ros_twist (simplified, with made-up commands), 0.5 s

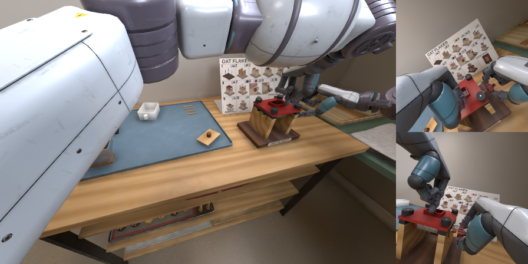R 722 -492 122, 37 50 -78, 87 11 48, 14, tips 22 35 153, 23 82 154, 9 56 78. L 691 -396 178, 1 -1 -100, -99 -12 0, 0, tips 30 -55 100, 26 -58 153, 8 -54 93. Camera 264 -9 400, 78 -8 -62, -11 -99 0

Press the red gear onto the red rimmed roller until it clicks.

right_twist: {linear: {x: -0.003, y: 0.010, z: 0.002}, angular: {x: 0.00, y: 0.00, z: 0.00}}
right_gripper: {position: 0.001}
right_thumb: {thumb_x: 0.000, thumb_y: 0.000, thumb_z: 0.000}
right_index: {index_x: 0.000, index_y: 0.000, index_z: 0.000}
right_middle: {middle_x: 0.000, middle_y: 0.000, middle_z: 0.000}
left_twist: {linear: {x: 0.000, y: 0.000, z: 0.000}, angular: {x: 0.00, y: 0.00, z: 0.00}}
left_gripper: {position: 0.000}
left_thumb: {thumb_x: 0.000, thumb_y: 0.000, thumb_z: 0.000}
left_index: {index_x: 0.000, index_y: 0.000, index_z: 0.000}
left_middle: {middle_x: 0.000, middle_y: 0.000, middle_z: 0.000}
